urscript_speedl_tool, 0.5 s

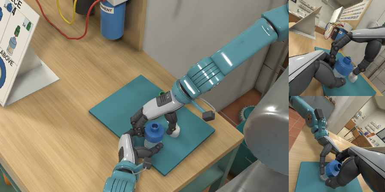R 98 916 697, 0 100 1, -99 0 -10, 64, tips 15 7 125, 21 86 126, 4 86 125. L 96 954 698, 74 34 58, 61 0 -79, 35, tips 15 -20 125, 21 -68 125, 4 -71 125. Base. Camera 993, 6 74 67, 100 -8 0

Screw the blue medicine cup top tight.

speedl(in_tool([0.000, 0.000, 0.000, 0.00, 0.00, 0.00]), a=5) # right
rq_move(125) # right
set_thumb([0.000, 0.007, 0.000]) # right
set_index([0.000, -0.016, 0.000]) # right
set_middle([0.000, -0.017, 0.000]) # right
speedl(in_tool([0.000, 0.000, 0.000, 0.00, 0.00, 0.00]), a=5) # left
rq_move(202) # left
set_thumb([0.000, 0.000, 0.000]) # left
set_index([0.000, 0.000, 0.000]) # left
set_middle([0.000, 0.000, 0.000]) # left
set_base([0.000, 0.000, 0.000])
